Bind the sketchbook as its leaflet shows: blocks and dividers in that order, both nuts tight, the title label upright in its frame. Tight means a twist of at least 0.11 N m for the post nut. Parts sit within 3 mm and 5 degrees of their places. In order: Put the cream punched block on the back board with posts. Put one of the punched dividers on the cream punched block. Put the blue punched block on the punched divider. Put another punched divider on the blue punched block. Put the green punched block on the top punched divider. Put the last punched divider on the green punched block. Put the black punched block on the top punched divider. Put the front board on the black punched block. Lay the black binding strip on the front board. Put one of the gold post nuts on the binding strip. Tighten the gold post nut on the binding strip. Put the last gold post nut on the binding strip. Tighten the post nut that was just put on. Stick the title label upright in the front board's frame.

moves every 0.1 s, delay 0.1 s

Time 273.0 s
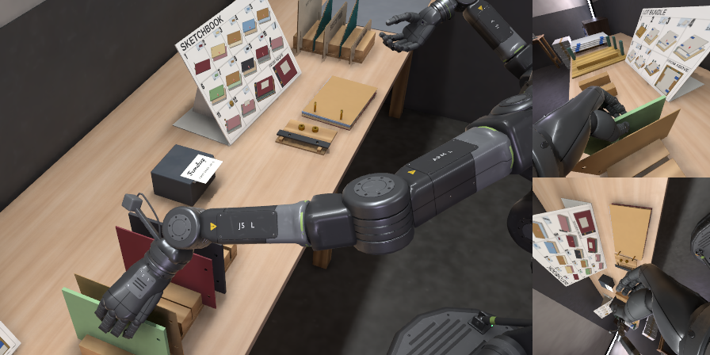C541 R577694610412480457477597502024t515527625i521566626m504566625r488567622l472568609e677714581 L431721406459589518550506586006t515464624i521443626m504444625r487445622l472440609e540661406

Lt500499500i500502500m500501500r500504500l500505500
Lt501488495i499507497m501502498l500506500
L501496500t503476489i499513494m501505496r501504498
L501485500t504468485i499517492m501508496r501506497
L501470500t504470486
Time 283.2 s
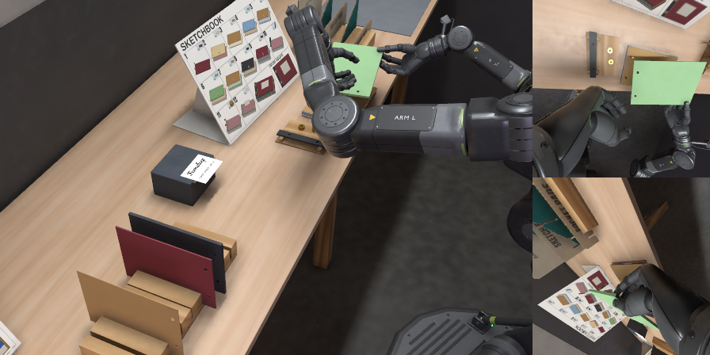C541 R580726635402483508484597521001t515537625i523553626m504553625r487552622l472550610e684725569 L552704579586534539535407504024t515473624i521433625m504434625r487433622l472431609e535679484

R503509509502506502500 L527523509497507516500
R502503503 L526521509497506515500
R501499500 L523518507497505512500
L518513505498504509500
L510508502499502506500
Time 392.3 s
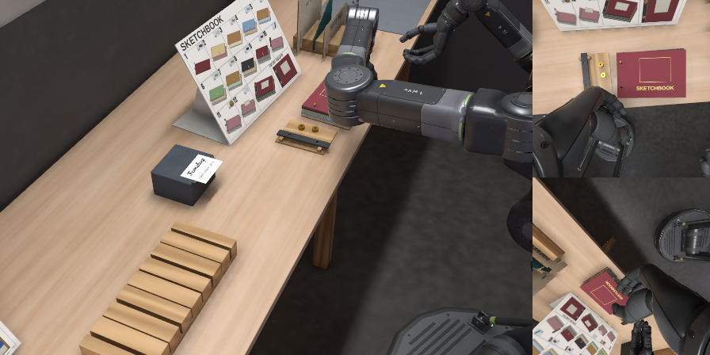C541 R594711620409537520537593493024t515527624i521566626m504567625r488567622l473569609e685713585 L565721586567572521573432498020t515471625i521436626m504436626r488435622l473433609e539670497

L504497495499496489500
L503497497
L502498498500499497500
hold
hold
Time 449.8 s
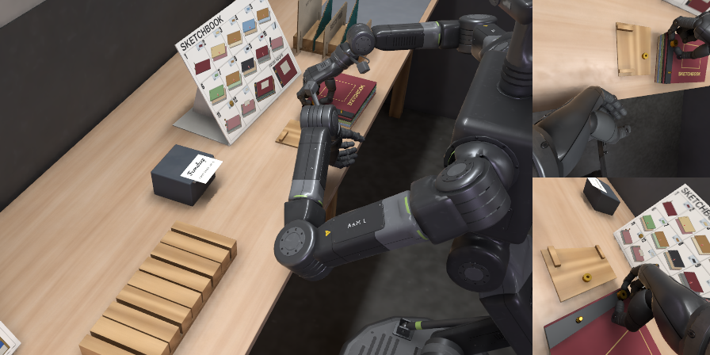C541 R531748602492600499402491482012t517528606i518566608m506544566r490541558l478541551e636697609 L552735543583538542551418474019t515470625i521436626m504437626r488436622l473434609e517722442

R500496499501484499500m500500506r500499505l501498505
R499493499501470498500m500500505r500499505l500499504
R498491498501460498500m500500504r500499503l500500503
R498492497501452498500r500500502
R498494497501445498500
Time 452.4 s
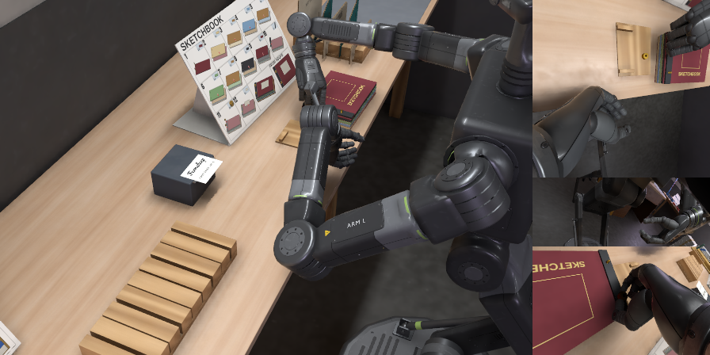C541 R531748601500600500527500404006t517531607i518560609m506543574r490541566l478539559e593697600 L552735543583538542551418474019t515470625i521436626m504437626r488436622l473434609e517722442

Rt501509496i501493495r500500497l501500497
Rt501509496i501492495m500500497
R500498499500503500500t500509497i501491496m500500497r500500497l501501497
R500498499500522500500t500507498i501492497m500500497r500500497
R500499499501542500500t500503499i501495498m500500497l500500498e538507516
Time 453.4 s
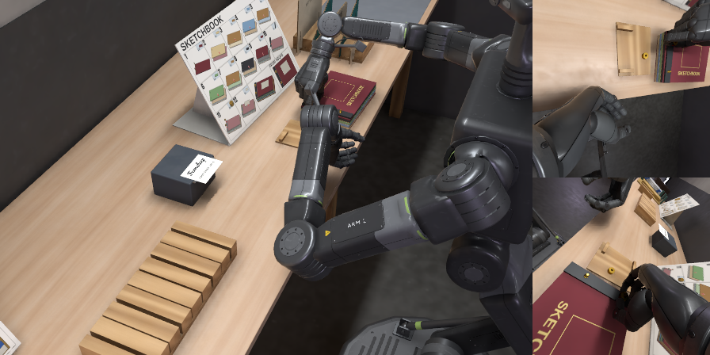C541 R531748601500600501443501418003t518533606i519559608m507544566r490541558l479540553e617700607 L553735543583538542551418474019t515470625i521436626m504437626r488436622l473434609e517722442

R502499500500548501500t501507497i502491496m500501498r499501499l500501499
R502498500500544501500
R502499500500541501500m500501499r500501499
R502499500500538501500t501507497i501492496r500501499
R501498499500536500500t500505498i500495498
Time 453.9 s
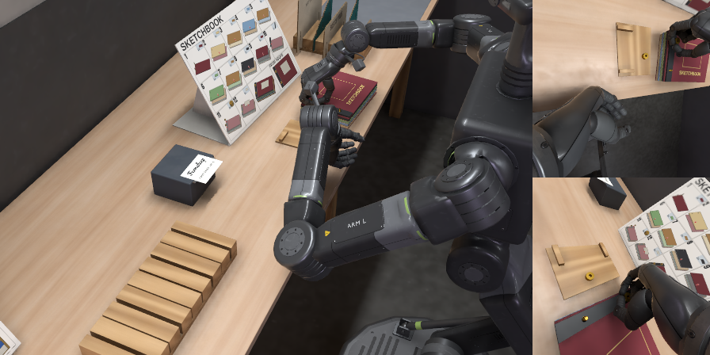C541 R532748601501600500401501487000t518539604i520552605m507545563r490542556l478541551e633696609 L552735543583538542551418474019t515470625i521436626m504437626r488436622l473434609e517722442

R501499499500538500500
R500499500501541500500t500505498i500495499
R501499499501544500500t499498502i499502503m500499505r500499504l501499504
R501499500500546500500t500502502i500500502m500499512r500498510l501498509
R501499499500535500500t500503502i500500502r500498509
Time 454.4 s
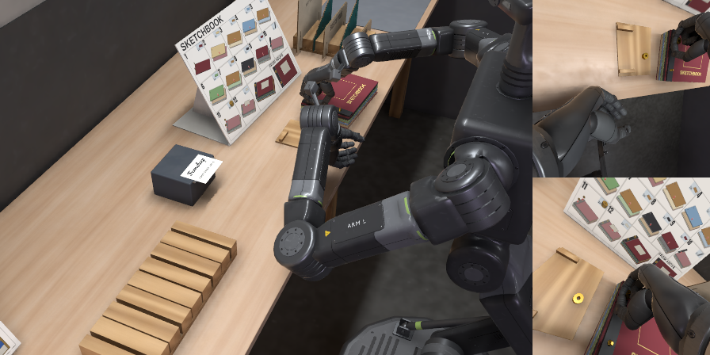C541 R532748601500600500416500555000t518539605i519551606m507544564r490542557l478541552e629701608 L552735543583538542551418474019t515470625i521436626m504437626r488436622l473434609e517722442

R501499499500518500500t500499501i499505501m500500503r500500503l500500502
R501499500501506500500t500492501i498511500m500500502r500500502l500500501
Rt500488500i497518499
Ri498516499
Ri498512499
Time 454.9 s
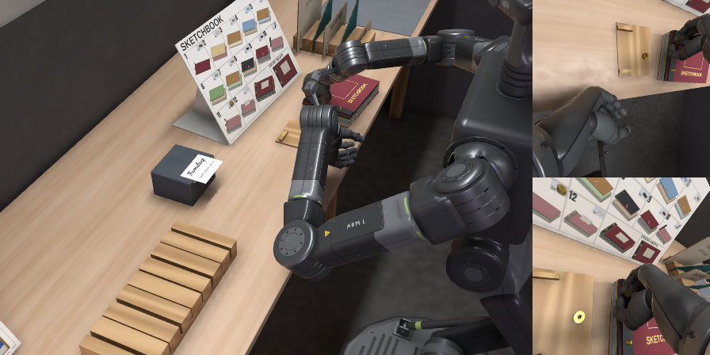C541 R532748601500600500439500579004t517533607i518562607m507543574r490540566l479539559e623705606 L552735543583538542551418474019t515470625i521436626m504437626r488436622l473434609e517722442

hold
Ri500498501
Rt500500499i501494501
Ri501494501
hold
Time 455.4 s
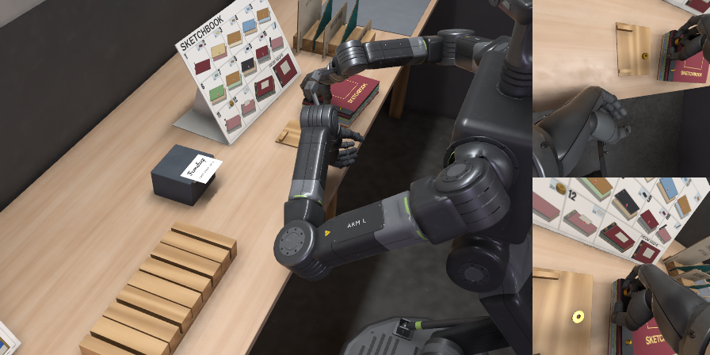C541 R532748601500600500439500579014t517528607i517570607m507543575r490540566l479539560e623705606 L552735543583538542551418474019t515470625i521436626m504437626r488436622l473434609e517722442

Ri500497500
hold
R501498499500499500500
R501495499500483499500e514487506
R500491499500462499500
R501490499500451500500
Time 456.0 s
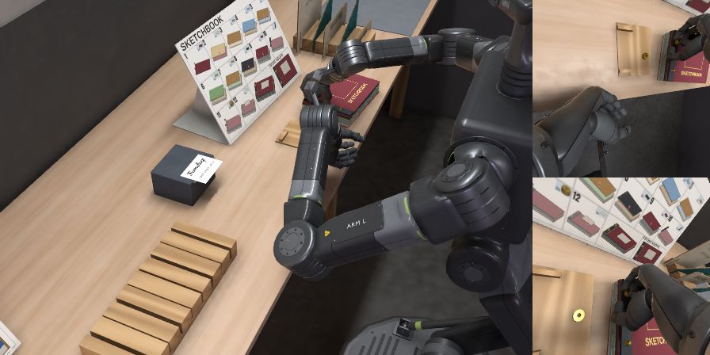C541 R532747601501600500432500573011t517528606i517566608m507543575r490540566l479539560e625703607 L552735543583538542551418474019t515470625i521436626m504437626r488436622l473434609e517722442

R500493499499449501500i500501500e522474508
R499495499499452501500e511473507
R499496500500456501500e503482504
R499497500500458501500
R499499499499458501500
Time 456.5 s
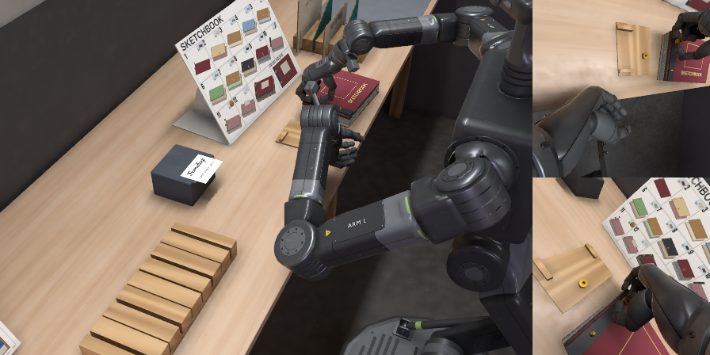C541 R532745601501600501400501504012t517528606i517566608m507543575r490540566l479539560e633691610 L553735543583538542551418474019t515470625i521436626m504437626r488436622l473434609e517722442

R499498499499457501500
R499498499500454501500
R499498498500449500500
R500499497500446500500
R500499497500445500500
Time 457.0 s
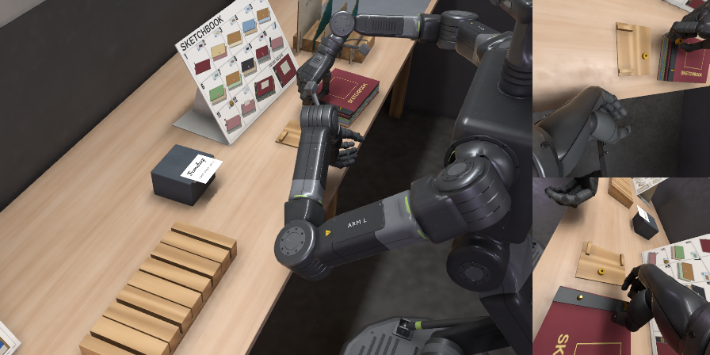C541 R532745601500600500433500426012t517528606i517566608m507543575r490540566l479539560e621695609 L553735543583538542551418474019t515470625i521436626m504437626r488436622l473434609e517722442

R500499497500446500500e446496486
R501499498501447500500
R501498499501457500500t500499501
R501498499501475499500
R501499499501490499500
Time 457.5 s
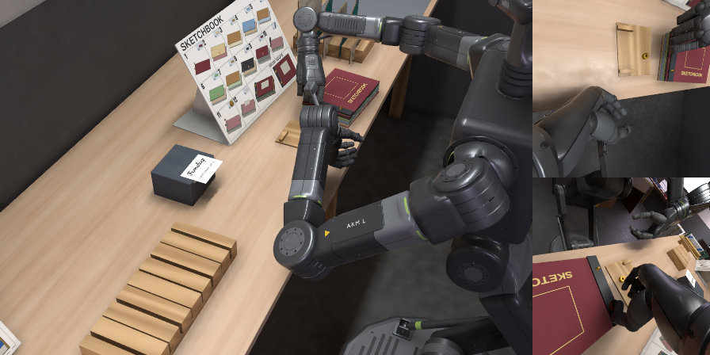C541 R531745601498600499518499402012t517528606i517566608m507543575r490540566l479539560e596694602 L552735543583538542551418474019t515470625i521436626m504437626r488436622l473434609e517722442

R502499499
hold
hold
R500499499501500500500
hold
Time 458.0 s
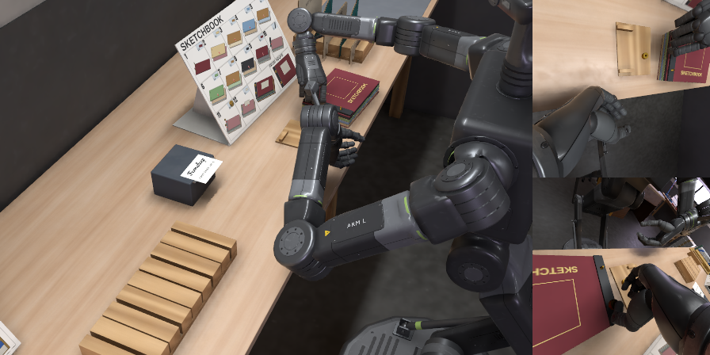C541 R532745601499600499527500404012t517528607i517566608m507543575r490540566l479539560e593694601 L553735543583538542551418474019t515470625i521436626m504437626r488436622l473434609e517722442

hold
R501502503t500501500i500499500
R501505508500500499500i500499500
R501507510t500502499i500497499m500500499r500500499
R502508510t501503500i501495498m500500497r500500497l500500497
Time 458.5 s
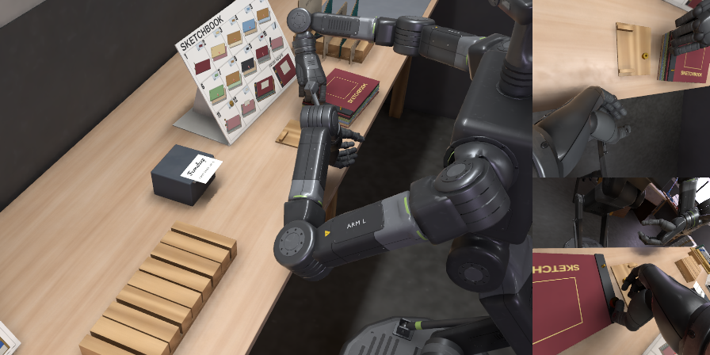C541 R531745602500600500527500404009t517531605i517566608m507543575r490540566l479539560e592693600 L552735543583538542551418474019t515470625i521436626m504437626r488436622l473434609e517722442

R502508507t501504500i501493497l501500497
Rt501503501i501493497m500500497r500500497
Rt502502502i501494498m500500497r500500497l501501498
Rm500500497l500500498
Rt502502503i501494499m500500497r500500497l500500498
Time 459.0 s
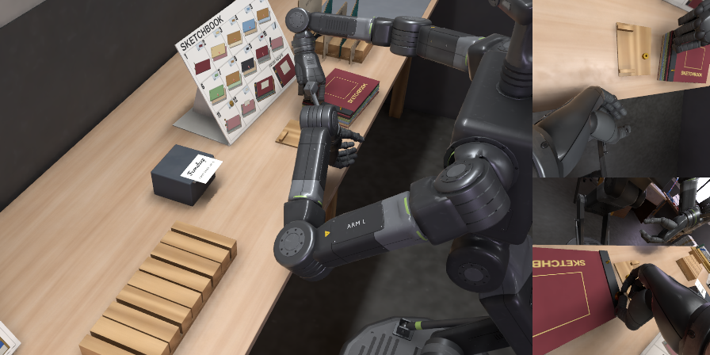C541 R531746605500600500527500404000t517539600i518560605m507543570r490540562l479540556e590693600 L552735543583538542551418474019t515470625i521436626m504437626r488436622l473434609e517722442

R502505500500503499500t501503502i501493498m500500497r500500497l500500498
R502505501500522499500t501503502m500500497l500501498
R502506502500543500500t501503502i501493498m500500497r500501497l500501498e543508518
R502505503500554500500m500500497l500501498
R503505503500557500500i501493498m500501498
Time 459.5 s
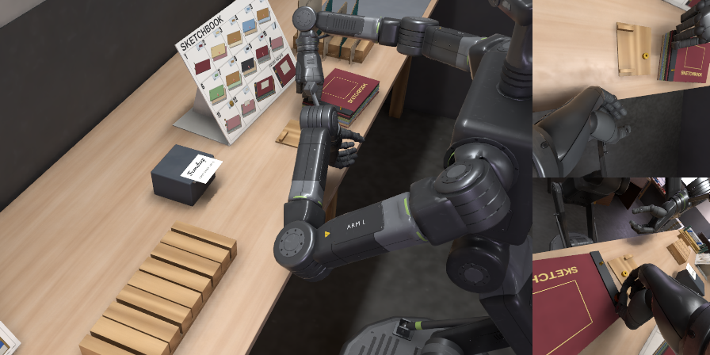C541 R531746605500600500498500400000t518543600i519557606m507543566r490541558l479541553e598695603 L552735543583538542551418474019t515470625i521436626m504437626r488436622l473434609e517722442

R503505502500557500500t501500502r499501499l500501499
R504505502499556500500
R504505501499551500500e545490508
R504504501499547500500t501501503i501492497m500501499r500502499e538489505
R505504500500543500500e527491503
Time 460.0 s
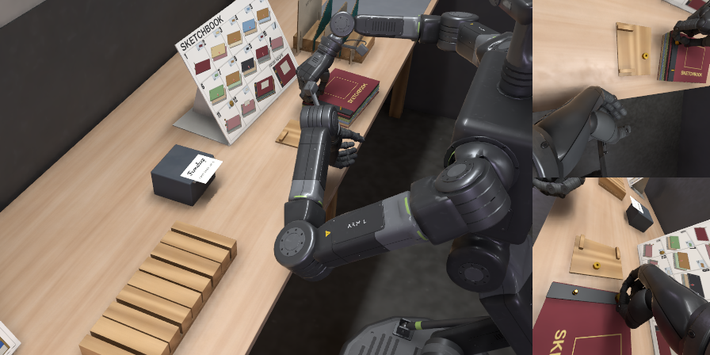C541 R531746606500600500421500439000t517545600i519557607m507544564r490542557l478542551e625694610 L552735543583538542551418474019t515470625i521436626m504437626r488436622l473434609e517722442

R505504500500540500500t501501502e520494501
R505505499500537500500t501501501e512495501
R505505499499535500500i502491495e506500500
R504505499499537500500
R505505498500540499500
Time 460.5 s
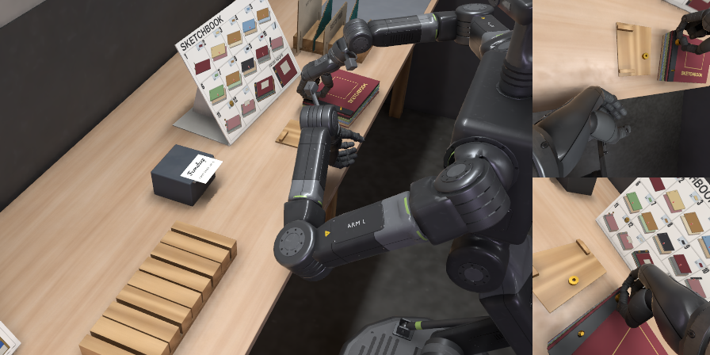C541 R531746606499600500401500512000t517545601i519557607m507545563r490543556l478542551e633691611 L552735543583538542551418474019t515470625i521436626m504437626r488436622l473434609e517722442

R504505498500545499500
R504505497500547499500
R503505497500536499500
R502505497500519499500i501491496
R502505497500507499500t501498503i501495497m500499502r500499501l501499501
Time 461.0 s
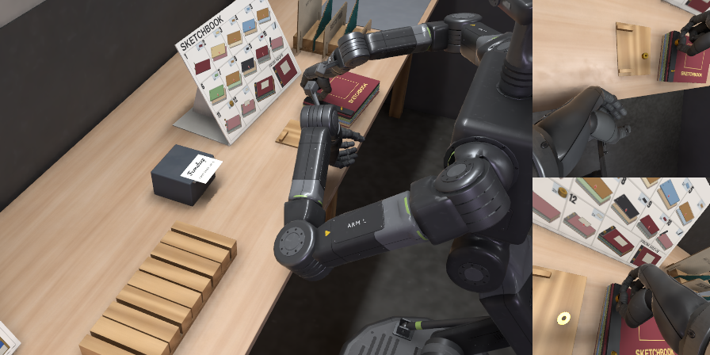C541 R532746606499600499434500575000t517545601i519556607m507545563r490543556l478542551e626697609 L552735543583538542551418474019t515470625i521436626m504437626r488436622l473434609e517722442

Rt500491504i499502499m500498507r500498503l500499501
Rt500486506i498509501m500499507r500496507l501497505
Rt500485506i498510501m500499508r500499505l501498507
Rt500484507r500500504
Rt500484507m499500504r500500502l500500503
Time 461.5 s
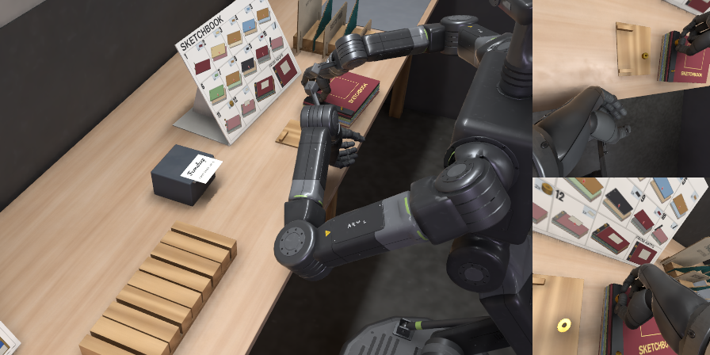C541 R532746607499600500439500579000t518540601i518563608m507543570r490540562l479539556e624697609 L553735543583538542551418474019t515470625i521436626m504437626r488436622l473434609e517722442

R503505495t500481507r500500502
R503505495500498499500t500482507r500500502l500500501
R503503496500482499500t500483507r500500502
R502499496500461499500t500486506
R503498497500452500500e527481505
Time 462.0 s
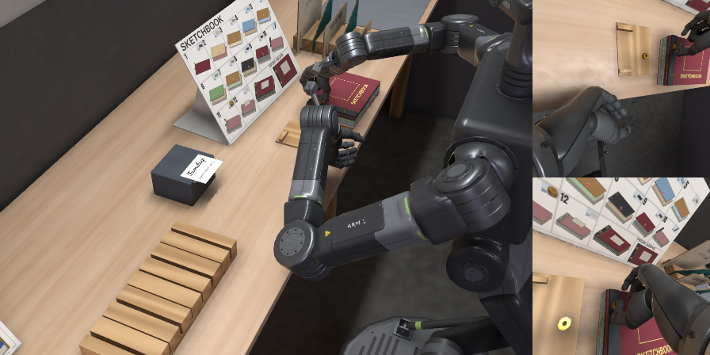C541 R532745606500600499432500573013t518527605i517566608m506543574r490540565l479539559e626696609 L552735543583538542551418474019t515470625i521436626m504437626r488436622l473434609e517722442

R503499498500453501500t498489504e519476505
R502500500500456501500t497492503e510478504
R501501500500458501500t498499501
R499500500500460501500t499504499
R498498499500460501500t500510497
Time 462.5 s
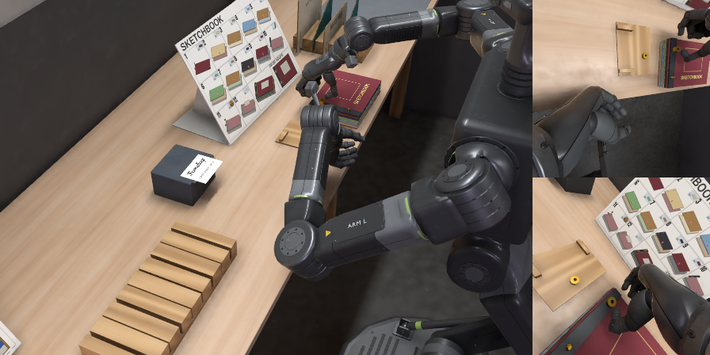C541 R532745606501600499400502508025t517515610i517566608m506543574r490540566l479539560e633687611 L553735543583538542551418474019t515470625i521436626m504437626r488436622l473434609e517722442

R499498498500458501500t500509498
R500499498500455501500t501507498
R500499498500451501500
R500499498500448500500e453504493
R499498498500446500500t500501500
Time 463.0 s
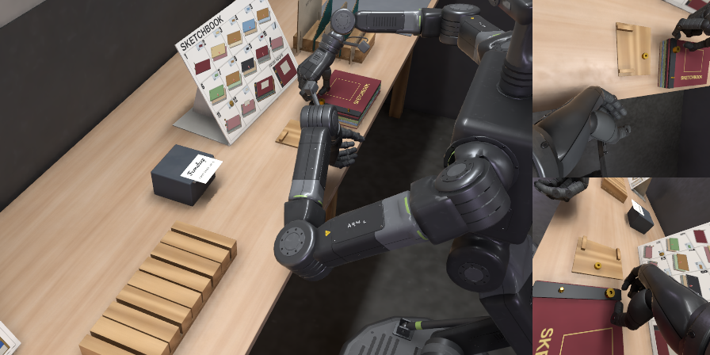C541 R532745606500600500429500430013t517527606i517566608m506543574r490540566l479539560e622691610 L552735543583538542551418474019t515470625i521436626m504437626r488436622l473434609e517722442

R500498498501445500500
R501499497501447500500
R501498498501452499500
R501498499501468499500
R501499499501485499500
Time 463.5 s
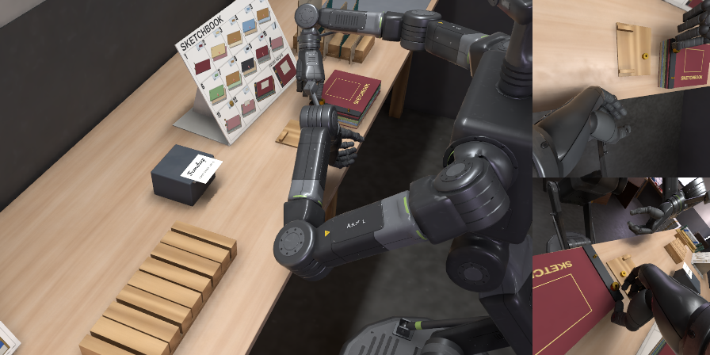C541 R531745605499600499514499401012t517528606i517566608m506543574r490540566l479539560e595691603 L552735543583538542551418474019t515470625i521436626m504437626r488436622l473434609e517722442

R502499500501495499500
hold
hold
hold
R505502495501504500500
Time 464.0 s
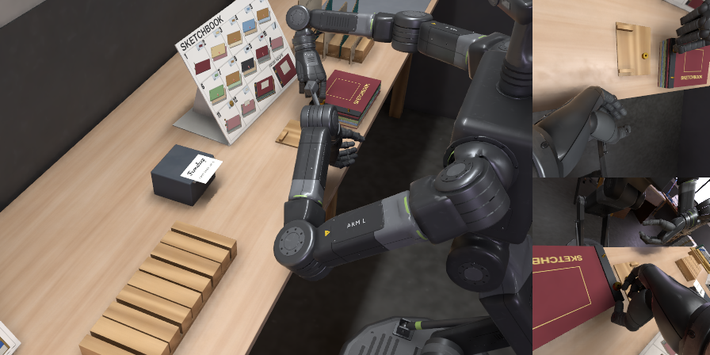C541 R532745605500600500527500404012t517528606i517567608m506543574r490540566l479539560e591690601 L553735543583538542551418474019t515470625i521436626m504437626r488436622l473434609e517722442

R509505492501509500500t500502499i500497499m500500499r500500499l500500499
R512506490501512500500t500501500i500498500m501500500r500500501l501500500e527504512
R513506492500512500500t500502499i500498499r500500499e526503510
R509503494t500503499i500497499m500500498r500500498l500501498e516502506
Rt501505498i501496498m500500497r500500497l500500497
